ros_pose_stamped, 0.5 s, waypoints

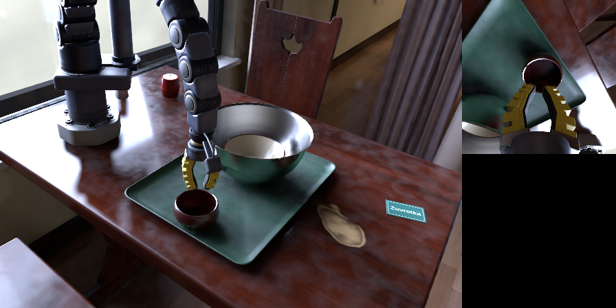R 383 265 104, 1 1 -100, 0 -100 -1, 14. Camera 993 192 576, -82 17 -55, 16 98 7
pose: {position: {x: 0.3835, y: 0.2653, z: 0.1041}, orientation: {x: -1.000, y: 0.000, z: -0.003, w: 0.003}}
gripper: {position: 0.0138}

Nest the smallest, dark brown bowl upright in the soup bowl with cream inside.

pose: {position: {x: 0.3849, y: 0.2587, z: 0.0587}, orientation: {x: -1.000, y: 0.000, z: -0.003, w: 0.003}}
gripper: {position: 0.0120}
